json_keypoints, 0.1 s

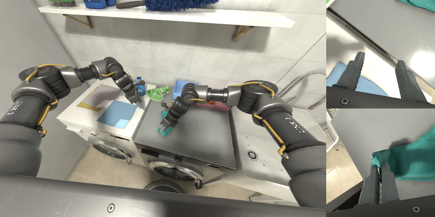R 452 40 362, -20 42 -89, 80 -46 -39, 6. L 607 202 411, 9 -30 -95, -96 -27 0, 48. Base. Head 5 50. Camera 127 7 948, 64 6 -77, 9 -100 0
{"right": {"points": [475.2, -10.9, 468.0, 441.6, 45.5, 366.7, 462.1, 33.7, 356.6]}, "left": {"points": [596.3, 237.7, 525.1, 573.7, 192.3, 411.1, 639.3, 211.1, 411.1]}, "base": [0.0, 0.0, 0.000], "head": [0.089, 0.871]}

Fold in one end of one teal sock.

{"right": {"points": [504.8, -28.6, 454.7, 458.1, 33.1, 362.1, 478.0, 22.7, 348.8]}, "left": {"points": [596.5, 237.9, 524.9, 573.9, 192.5, 410.9, 639.5, 211.3, 410.8]}}
